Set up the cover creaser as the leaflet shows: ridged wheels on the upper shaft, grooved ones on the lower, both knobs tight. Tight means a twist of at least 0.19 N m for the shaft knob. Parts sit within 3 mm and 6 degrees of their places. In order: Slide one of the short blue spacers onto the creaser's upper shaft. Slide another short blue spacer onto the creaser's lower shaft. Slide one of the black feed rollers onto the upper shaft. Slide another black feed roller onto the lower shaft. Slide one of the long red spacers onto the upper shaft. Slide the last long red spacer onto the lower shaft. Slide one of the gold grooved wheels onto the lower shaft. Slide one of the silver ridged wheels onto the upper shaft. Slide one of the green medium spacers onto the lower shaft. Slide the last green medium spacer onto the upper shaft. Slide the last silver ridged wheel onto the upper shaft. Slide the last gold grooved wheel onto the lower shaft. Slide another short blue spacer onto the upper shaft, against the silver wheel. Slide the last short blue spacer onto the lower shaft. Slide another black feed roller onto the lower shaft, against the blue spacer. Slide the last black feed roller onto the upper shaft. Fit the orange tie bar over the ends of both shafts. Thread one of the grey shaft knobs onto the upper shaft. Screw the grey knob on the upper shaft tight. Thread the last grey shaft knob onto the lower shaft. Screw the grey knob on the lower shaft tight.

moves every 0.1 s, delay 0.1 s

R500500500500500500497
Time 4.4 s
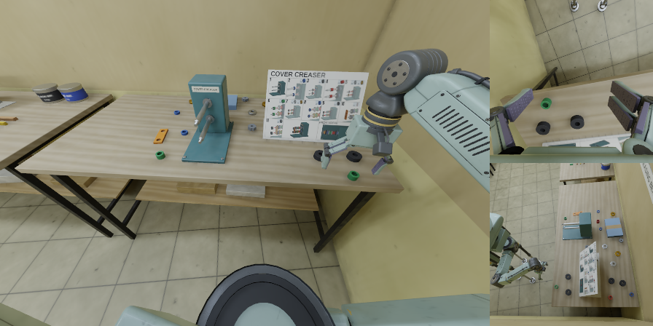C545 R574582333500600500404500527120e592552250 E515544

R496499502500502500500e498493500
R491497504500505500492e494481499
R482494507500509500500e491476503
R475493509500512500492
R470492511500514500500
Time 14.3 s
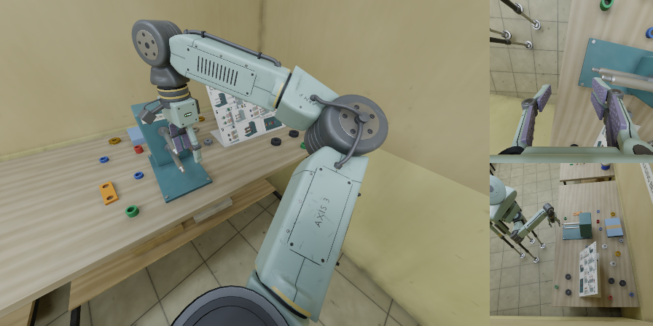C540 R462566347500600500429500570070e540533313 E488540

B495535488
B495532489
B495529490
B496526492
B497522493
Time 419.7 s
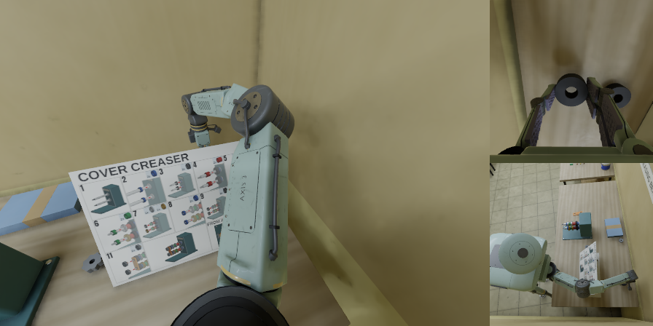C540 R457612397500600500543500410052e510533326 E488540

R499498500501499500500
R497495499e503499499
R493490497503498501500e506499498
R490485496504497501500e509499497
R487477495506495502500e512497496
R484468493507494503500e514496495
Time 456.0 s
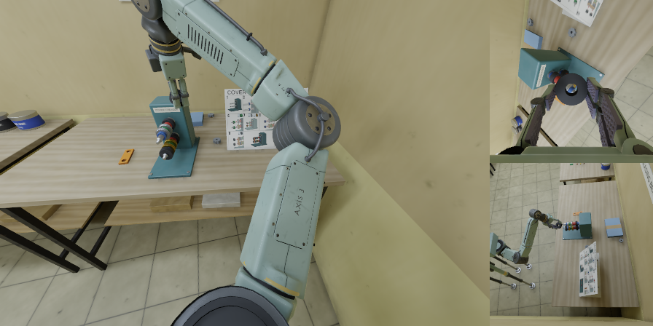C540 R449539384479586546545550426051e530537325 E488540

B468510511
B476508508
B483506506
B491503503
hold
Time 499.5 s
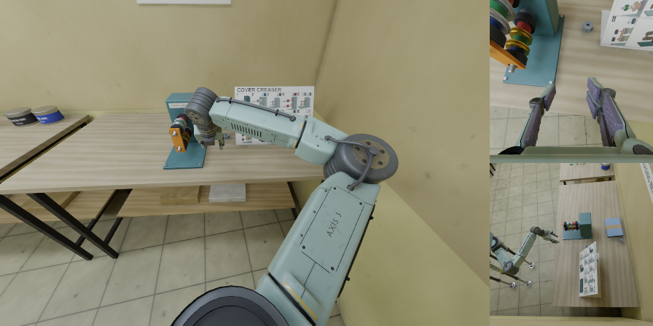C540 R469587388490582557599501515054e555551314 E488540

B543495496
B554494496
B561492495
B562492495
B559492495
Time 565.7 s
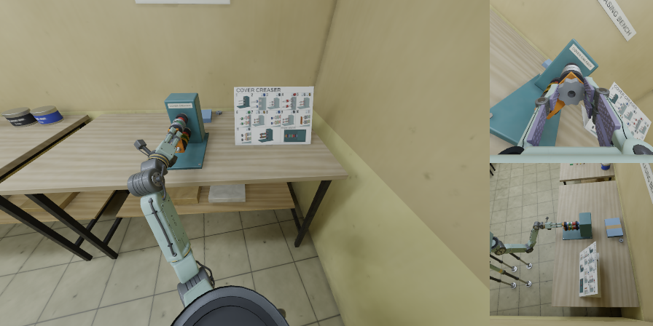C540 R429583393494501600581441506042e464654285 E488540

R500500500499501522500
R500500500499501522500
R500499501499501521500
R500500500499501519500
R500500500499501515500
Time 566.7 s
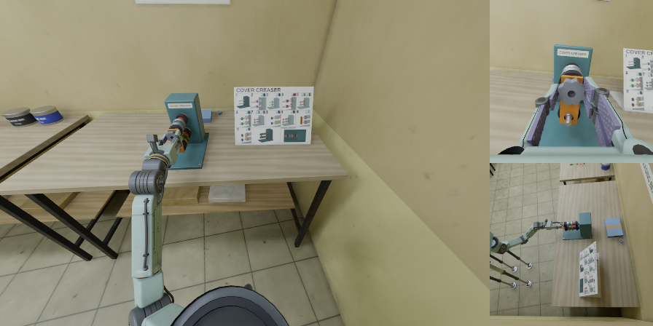C540 R429583393493501600600497507042e437644265 E488540

R501500501499501513500
R500500500499501513500
R500500500499501514500
R501500500499501517500
R501500501499501519500
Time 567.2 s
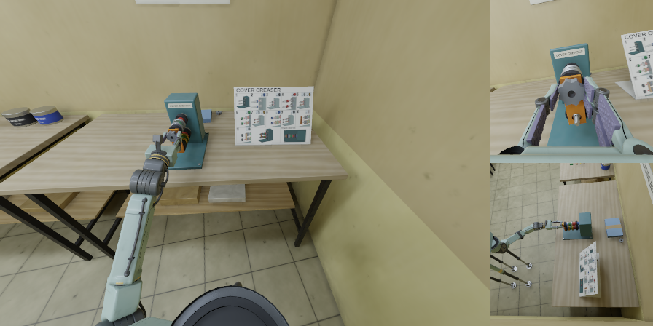C540 R429583393493501600597521507042e425632256 E488540

R501500501498501520500
R501500501498501521500
R500500500498501520500
R500500500498501521500
R500500500498501524500
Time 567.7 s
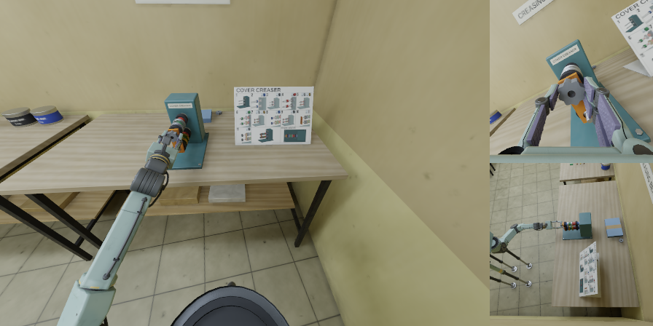C540 R429583393493500600581558506042e415616249 E488540

R501500500498502526500
R501500500498501527500
R501500500497501527500
R500500500497501528500
R500500500497501529500
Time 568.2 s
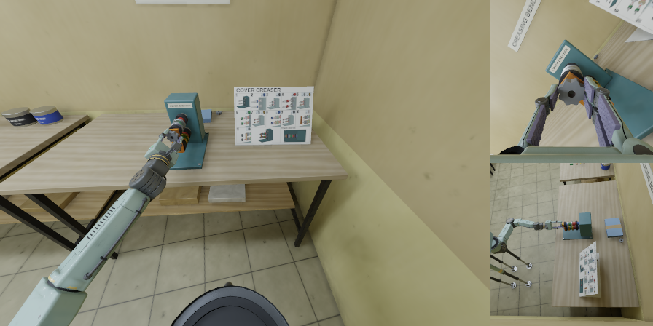C540 R429583393493500600545589503042e409597246 E488540

R500500500497501530500
R500500500497501531500
R500500500497501531500
R500500500497501530500
R500500500497501530500
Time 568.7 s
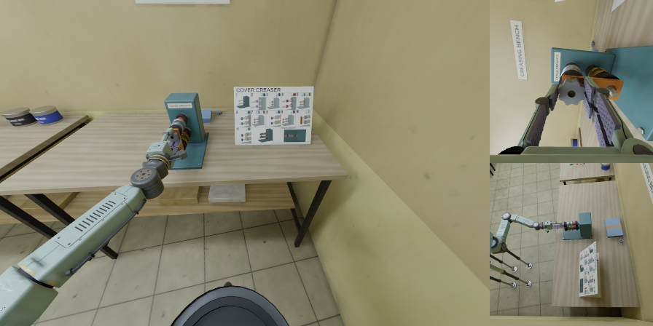C540 R429583393494500600492600500042e407577245 E488540

R500500500497500529500
R500500500497500525500
R500500500498500513500
R500500500499500504500
hold
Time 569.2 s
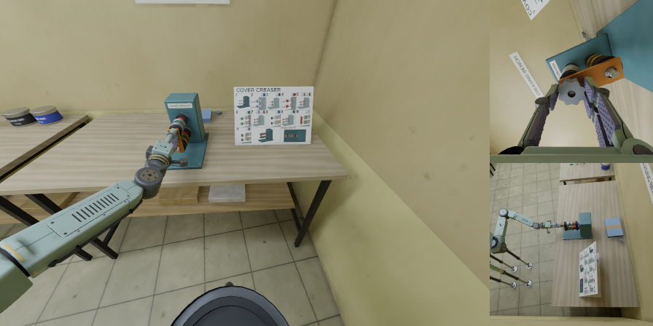C540 R429584393494500600460592498042e409563247 E488540

hold
R500500500500500500522
hold
hold
hold
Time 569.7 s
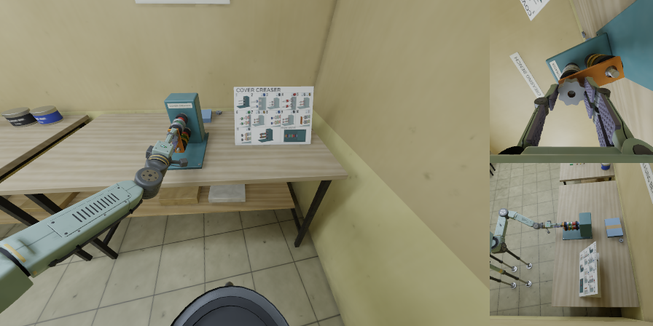C540 R429583393494500600460592498051e409563247 E488540

hold
hold
hold
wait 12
R500497500
R500496500
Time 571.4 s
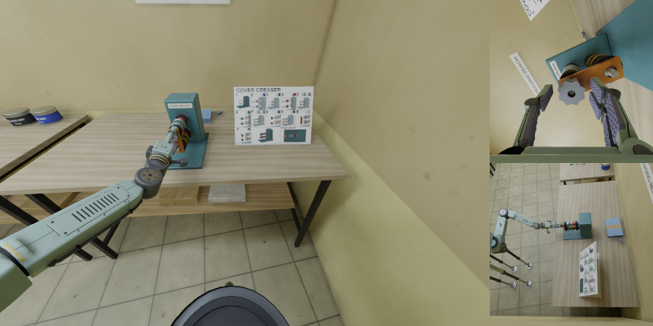C540 R429583393494500600460592498064e409563247 E488540

hold
hold
hold
R500500500500500495500
R500501500501500483500
R500501500502500473500
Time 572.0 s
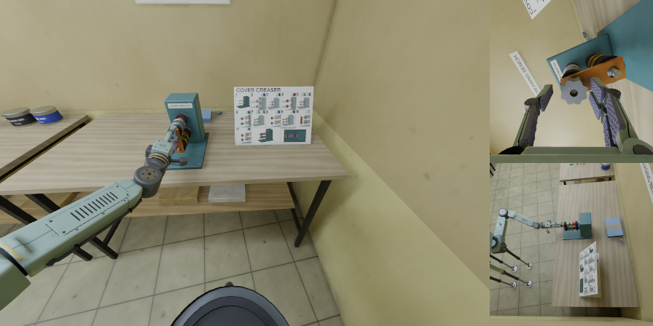C540 R429583393494500600469595498064e408564247 E488540

R500502500502500468500
R500502500502500468500
R500501500502500467500
R499501500502499467500
R499501500502499467500
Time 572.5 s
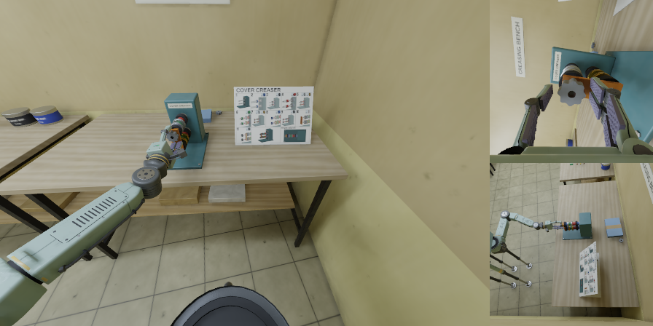C540 R429583393493500600532595502064e407577245 E488540

R500501500502500468500
R500500500502500468500
R499500500502500468500
R500500500502500468500
R500500500502500468500
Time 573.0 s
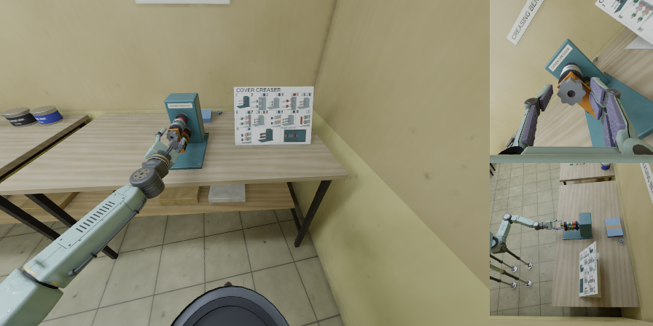C540 R429584393493500600575566505064e408589245 E488540

R500500500502500468500
R500500500502500468500
R500500500502499468500
R500500500502499468500
R500501500502500468500
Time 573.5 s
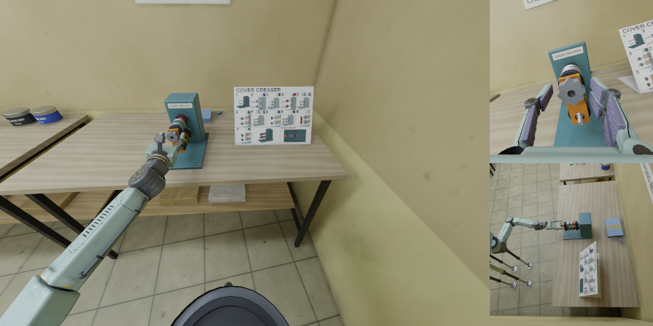C540 R429584393493501600599514507064e410600246 E488540

R500500500502500468500
R500500500502500468500
R500499500502500468500
R500500500502500467500
R500500500502500468500
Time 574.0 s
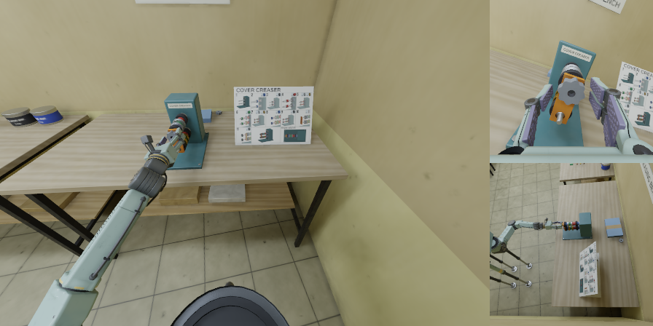C540 R429583393494501600590457506064e414612248 E488540

R500501500502499468500
R500500500502499468500
R501500500502500468500
R500500500502500468500
R500500500501500473500
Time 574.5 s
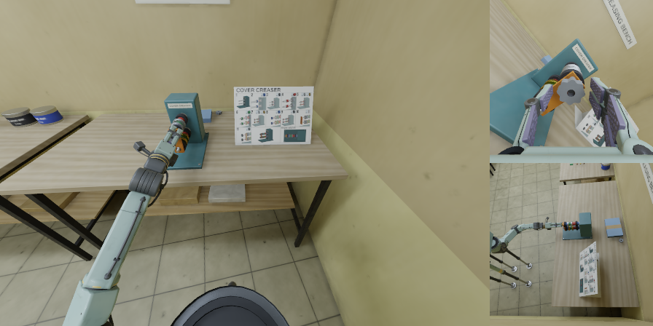C540 R429583393494501600552415504064e420625253 E488540

R500500500501500484500
hold
hold
hold
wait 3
R500500500500500500460
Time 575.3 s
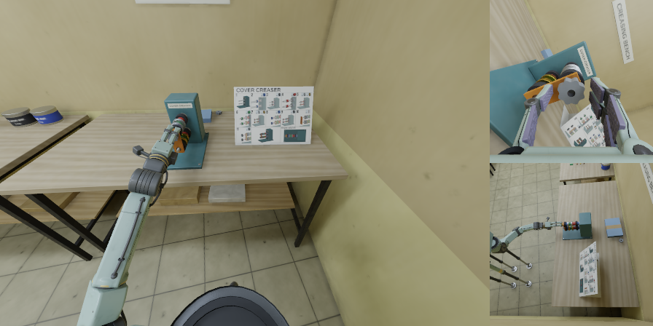C540 R429584393494501600540408503064e422628254 E488540

R500500500500500500460
R500500500500500500460
R500500500500500500460
R500500500500500500460
R500500500500500500460
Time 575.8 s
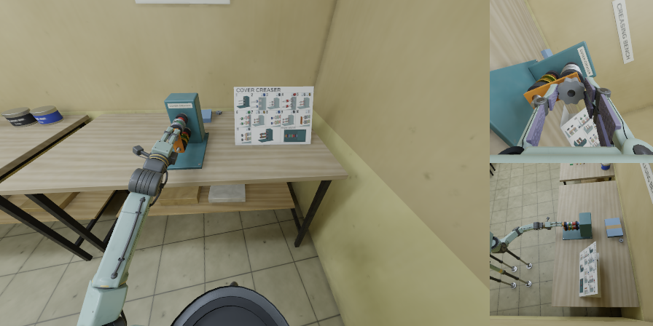C540 R429584393494501600540408503043e422628254 E488540

R500500500500500500490
R500500500500500500490
R500500500500500500490
hold
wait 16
R500500500499500506500
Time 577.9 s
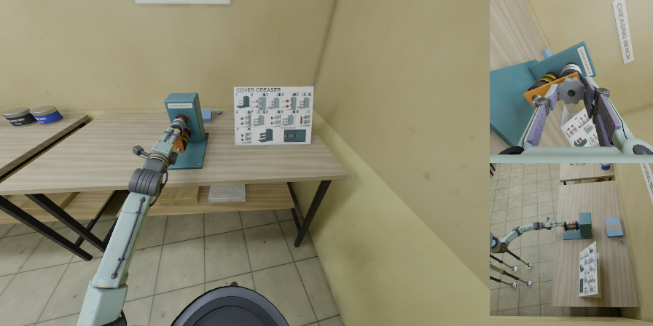C540 R429584393494501600540408503042e422628254 E488540

R500500500498500521500
R500500501498500535500
R500500501497500541500
R500500500497500542500
R500500500498500542500
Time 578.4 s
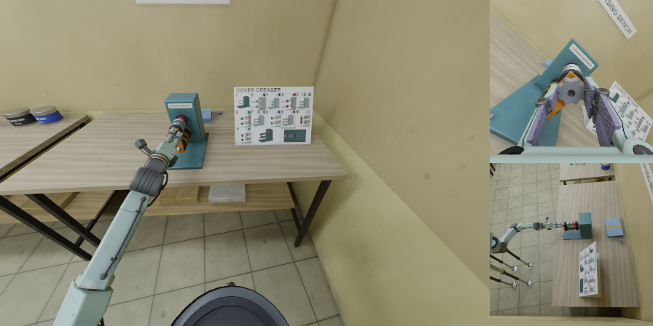C540 R429584393493501600583444506042e415616249 E488540

R500500500497500542500
R500500500497501542500
R500500500497501542500
R500500500497501542500
R500500500497501541500
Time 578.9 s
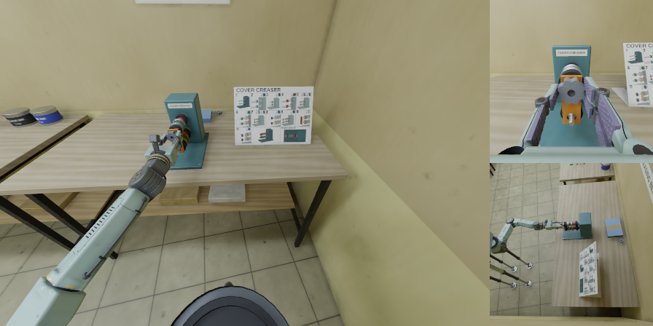C540 R429584393493501600597524507042e409598246 E488540

R500500500498501540500
R500500500497501541500
R500500500497501542500
R500500500497501542500
R500500500497501542500
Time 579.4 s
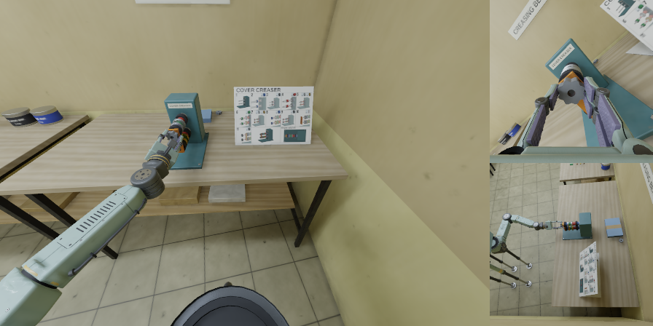C540 R429584393493500600561579505042e407582245 E488540

R500500500497501541500
R500500500497501540500
R500500500497501541500
R500500501497500541500
R500500501497500541500
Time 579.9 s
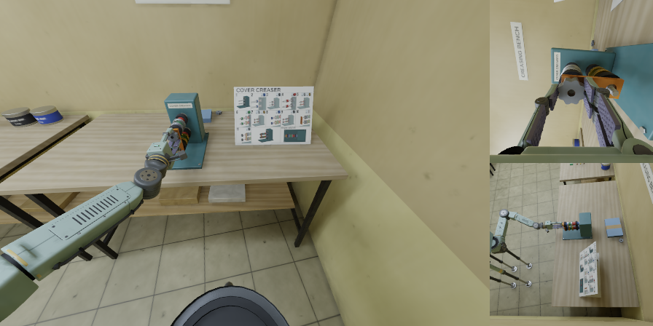C540 R429584393494499600492600500042e408564247 E488540

R500500500497500536500
R500500500498500521500
hold
hold
R500500500500500500521
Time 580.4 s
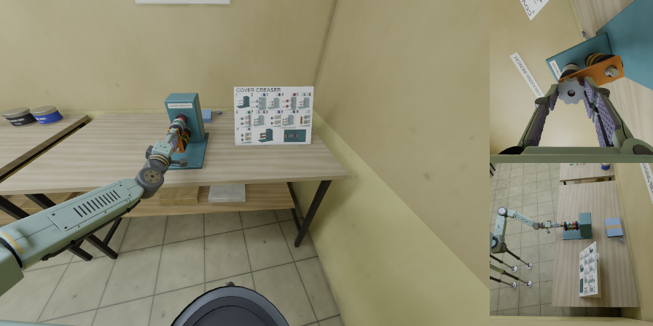C540 R429583393494499600460592498042e410555249 E488540

hold
hold
hold
hold
hold
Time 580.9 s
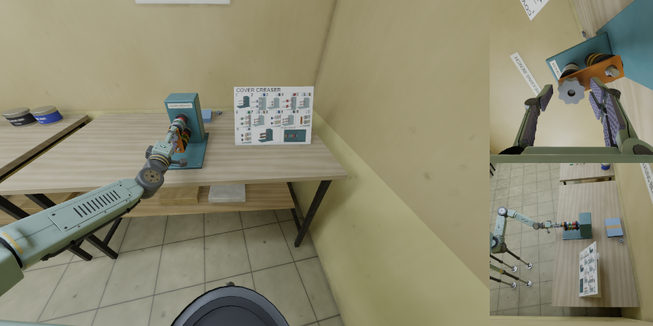C540 R429583393494499600460592498064e410555249 E488540

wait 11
R500498500500500495500
R500498500501500483500
R500499500502500473500
R500500500502500469500
R500500500502500468500
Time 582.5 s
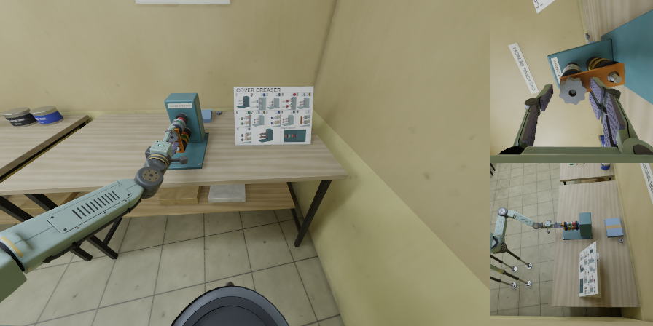C540 R429583393494499600485599500064e409562247 E488540

R500500500502500467500
R500501500502500468500
R500501500502500468500
R501500500502499467500
R501501500502499467500
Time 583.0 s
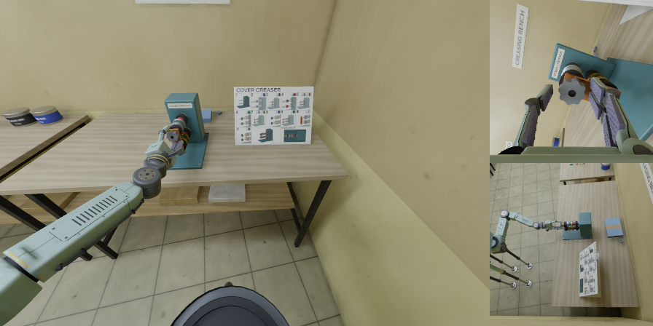C540 R429583393494500600542591503064e407575246 E488540

R500501500502500468500
R499501500502500469500
R499500500502500468500
R500500500502500467500
R500500500502500468500
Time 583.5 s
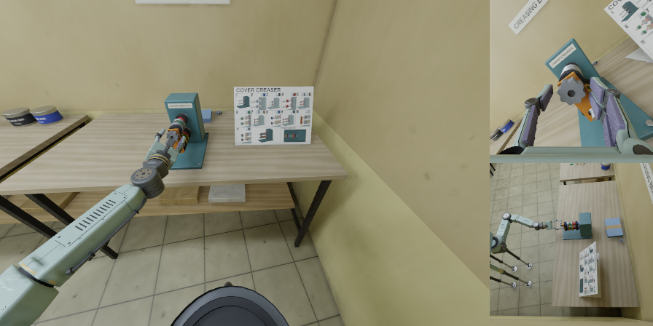C540 R429583393493500600588547506064e408586245 E488540

R500501500502500468500
R500501500502500468500
R499500500502499468500
R499500500502499468500
R500500500502500468500
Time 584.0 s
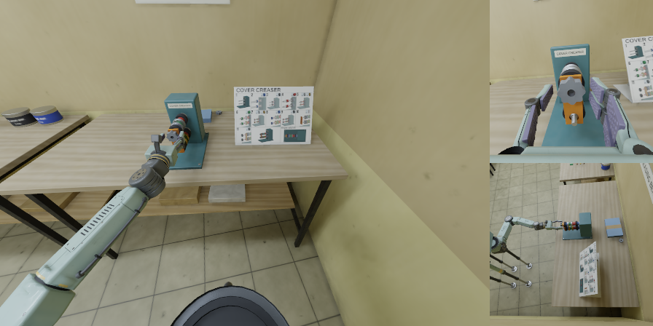C540 R429584393493501600600498507064e409598246 E488540

R501500500502500467500
R500500500502500467500
R500500500502500468500
R500500500502500468500
R501500500502500468500
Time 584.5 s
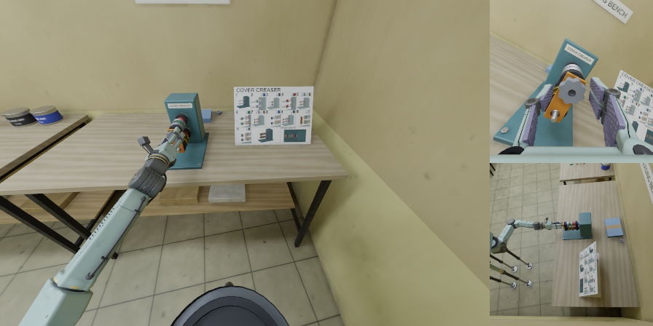C540 R429584393494502600582443506064e413610248 E488540

R500500500501500468500
R499500500502500467500
R500500500502499473500
R501501500501499484500
R501499500500500496500
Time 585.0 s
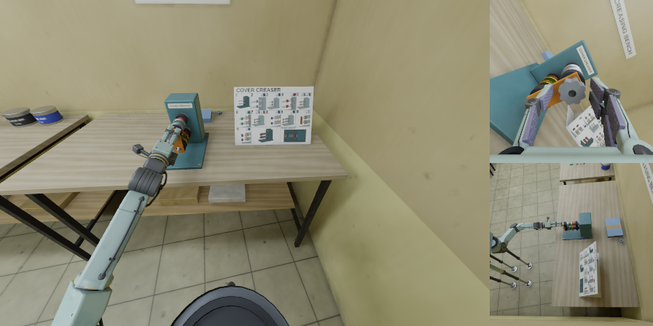C540 R429584393494502600541409504064e418621251 E488540

hold
hold
hold
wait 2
R500500500500500500460
R500500500500500500460
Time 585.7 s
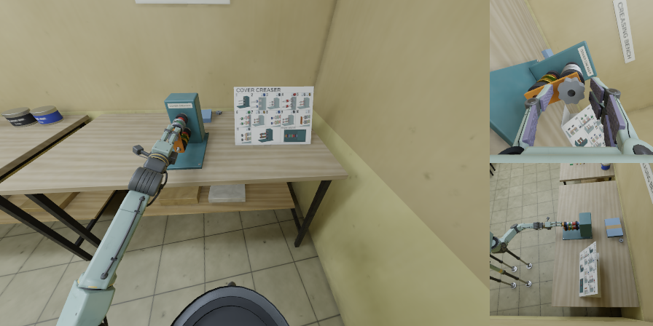C540 R429584393494502600540409504064e417621251 E488540

R500500500500500500460
R500500500500500500460
R500500500500500500460
R500500500500500500490
R500500500500500500490
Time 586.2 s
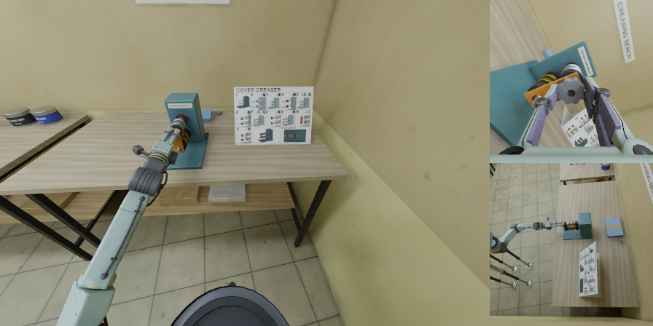C540 R429583393494502600540409504043e417621251 E488540

R500500500500500500490
hold
hold
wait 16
R500500500500500506500
R500500501499500521500
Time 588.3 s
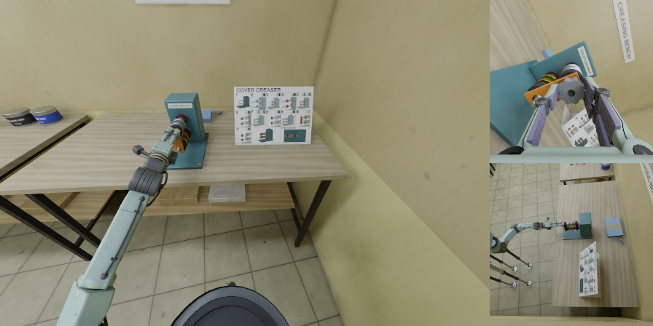C540 R429584393494502600542410504042e417620251 E488540

R500500501498500535500
R500500500498500542500
R500500500498500542500
R500500500497501542500
R500500500497501542500
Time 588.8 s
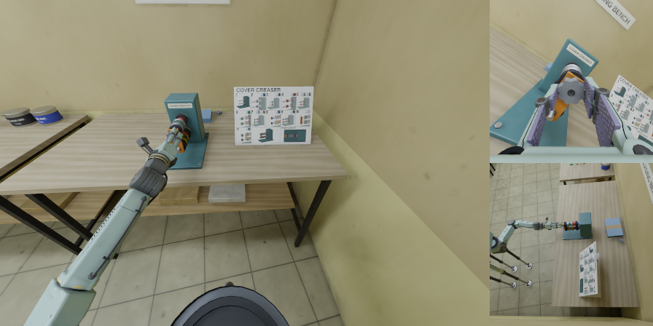C540 R429584393493502600590458507042e411604247 E488540

R500500500498501541500
R500500500498501541500
R500500500497501542500
R500500500497501542500
R500500500497501542500
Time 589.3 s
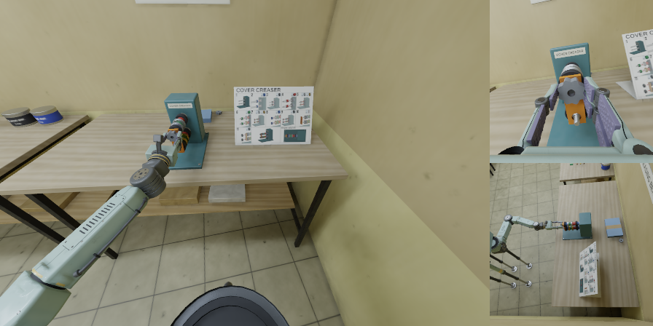C540 R429584393492501600592537507042e408588245 E488540

R500500500497501542500
R500500500497501542500
R500500500497501541500
R500500500497501541500
R500500500497501541500
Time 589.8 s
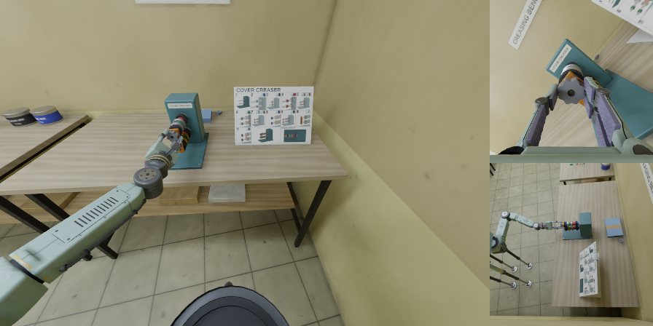C540 R429584393492499600549587504042e408571246 E488540

R500500500497501542500
R500500500497501541500
R500500500497501541500
R500500500496500542500
R500500500497500535500
